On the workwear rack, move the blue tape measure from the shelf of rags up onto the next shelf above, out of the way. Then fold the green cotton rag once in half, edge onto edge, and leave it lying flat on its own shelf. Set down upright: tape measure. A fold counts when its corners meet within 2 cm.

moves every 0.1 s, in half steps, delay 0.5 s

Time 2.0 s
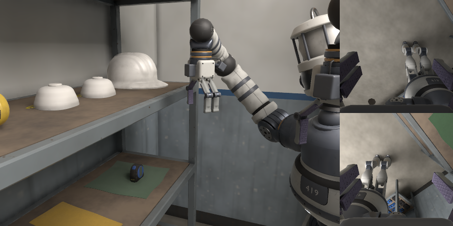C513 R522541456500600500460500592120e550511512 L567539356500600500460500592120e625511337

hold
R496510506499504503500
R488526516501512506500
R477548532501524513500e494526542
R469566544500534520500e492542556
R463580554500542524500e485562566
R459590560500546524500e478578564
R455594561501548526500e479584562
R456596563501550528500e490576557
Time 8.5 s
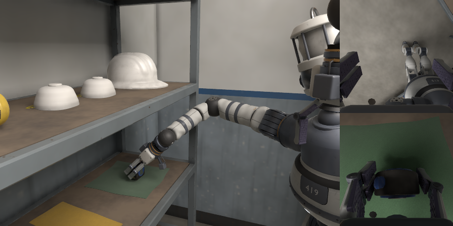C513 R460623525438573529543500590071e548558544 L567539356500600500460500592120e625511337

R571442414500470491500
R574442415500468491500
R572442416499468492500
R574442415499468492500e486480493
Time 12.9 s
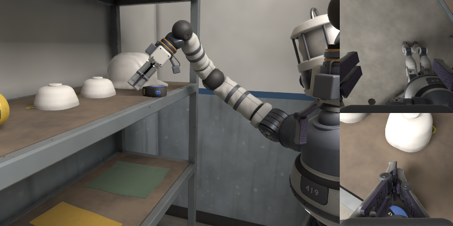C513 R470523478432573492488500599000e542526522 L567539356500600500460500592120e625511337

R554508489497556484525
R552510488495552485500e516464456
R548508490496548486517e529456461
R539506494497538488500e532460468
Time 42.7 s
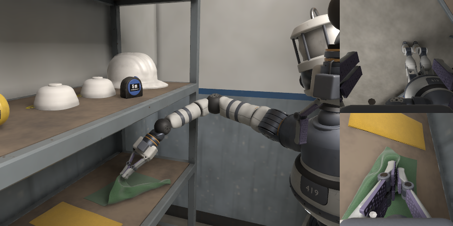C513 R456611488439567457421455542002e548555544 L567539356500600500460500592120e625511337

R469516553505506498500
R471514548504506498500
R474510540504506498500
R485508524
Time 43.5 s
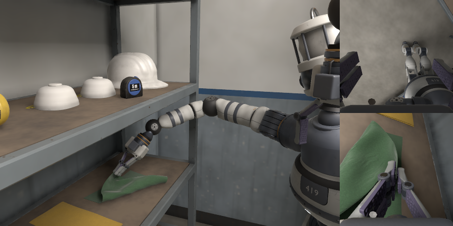C513 R445617506439570464423456547002e544558540 L567539356500600500460500592120e625511337

hold
R501490497496500502500
R502470495491498504500
R502450484484496507500
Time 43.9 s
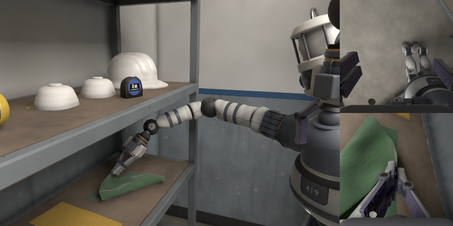C513 R443618510438571466424456547002e543558539 L567539356500600500460500592120e625511337

R502440475480492509500
R498444457478488510500
R495458443482482508500
R491474434485480506500
R491484436490480507500
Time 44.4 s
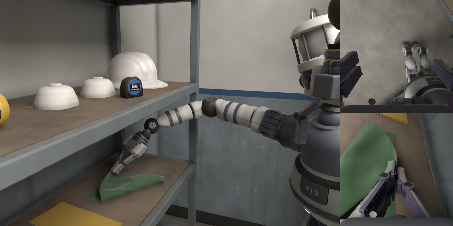C513 R443615509437568463424457548002e543558540 L567539356500600500460500592120e625511337

R493490450493486505500
hold
R499498492498498501500
hold
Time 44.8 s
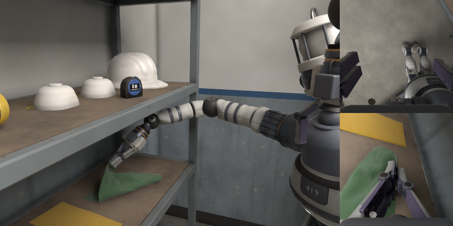C513 R443605500438559449422458547002e545558541 L567539356500600500460500592120e625511337

hold
hold
hold
hold
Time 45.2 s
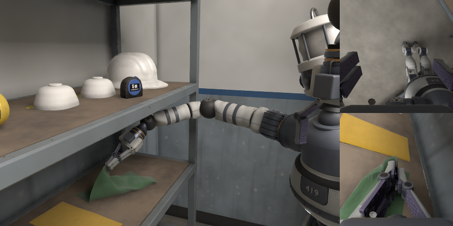C513 R441603492440555442420458542002e541559538 L567539356500600500461500592120e625511337

hold
R495510485499496494500
R490520467501494488500
R481532452502492486500
R477538447506494484500
R469546455511498484500
R463550466518506487500
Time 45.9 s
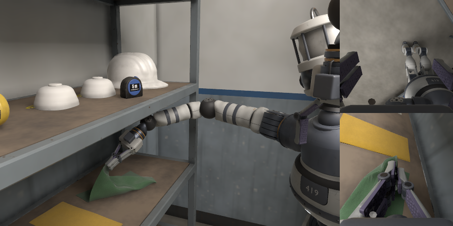C513 R441604492441555442420458542002e541559537 L567539356500600500460500592120e625511337

R459552481522512490500
R459548492523516492500
R467540504516518493500
R474532510510516493500
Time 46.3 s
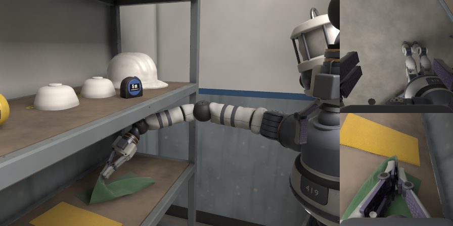C513 R438610483450562440414466537002e534560528 L567539356500600500461500592120e625511337

R484520509505512496500
hold
hold
hold
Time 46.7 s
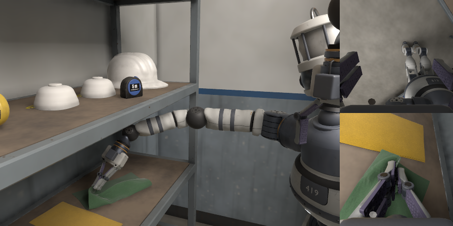C513 R430620479451573452414467539002e525563512 L567539356500600500460500592120e625511337

hold
hold
R500502500
R500508500
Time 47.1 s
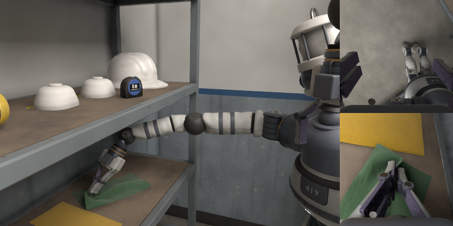C513 R428623480450575458416468543002e523567504 L567539356500600500460500592120e625511337

R500512500
R500514500
R500512500
R500512500
R500512500
R500512500
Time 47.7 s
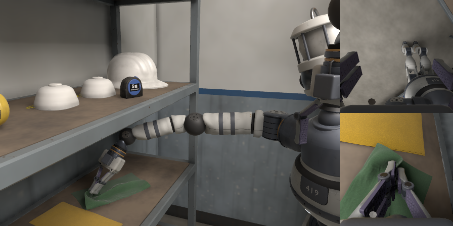C513 R428624480450576458416468543002e523567504 L567539356500600500460500592120e625511337

R500514500
R500514500
R500500500500500500500
hold
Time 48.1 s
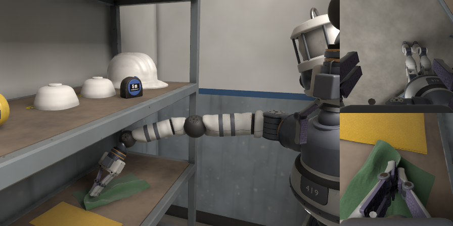C513 R428626480450575458416468544002e523569503 L567539356500600500460500592120e625511337

hold
hold
hold
hold
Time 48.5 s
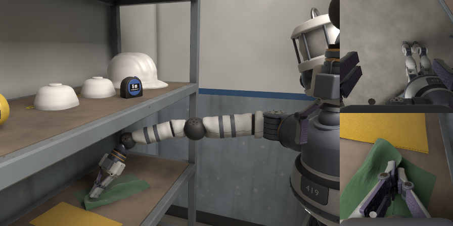C513 R428628480449575458416468544002e523571501 L568539356500600500461500592120e625511337

R504502500500498500500
R510504502500496500500
R527504508499492498500
R545504513499486498500
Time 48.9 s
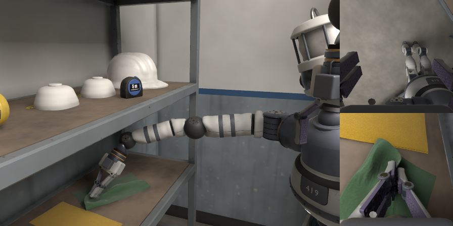C513 R428627480449575458416468543002e523570502 L567539356500600500460500592120e625511337

R561504519499480498500
R567504518499478498500
R572504519501476497500
R569504518501476497500
R559504515501480497500
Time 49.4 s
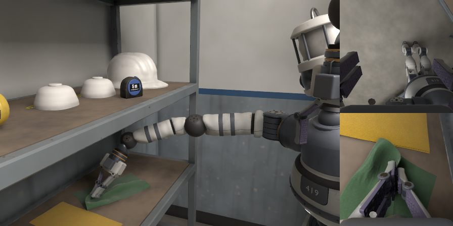C513 R429627481450575457415467541002e524568507 L567539356500600500461500592120e625511337

R547504512499484498500
R527504508
hold
R503504501501498497500
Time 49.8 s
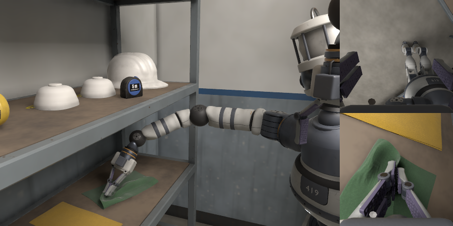C513 R441628484455575451411467530002e530562522 L567539356500600500460500592120e625511337

hold
hold
hold
R499492513500500500500
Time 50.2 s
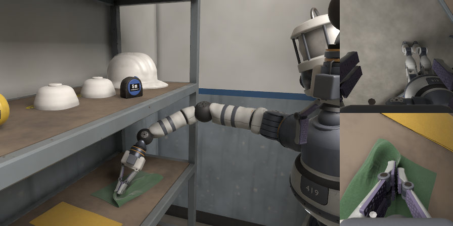C513 R450627487461575446408467521002e535561530 L567539356500600500460500592120e625511337

R497480528497502503500
R494466542495504504500
R492456547494504507500
R491452550494504507500
R491454550494504507500
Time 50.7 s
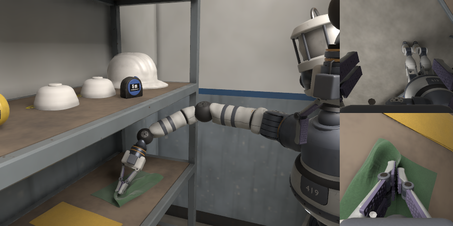C513 R451628487462575446408467520002e535561530 L567539356500600500461500592120e625511337

R484458549495506509500
R474462549496510511500
R461468546499514513500
R455472542500516515500
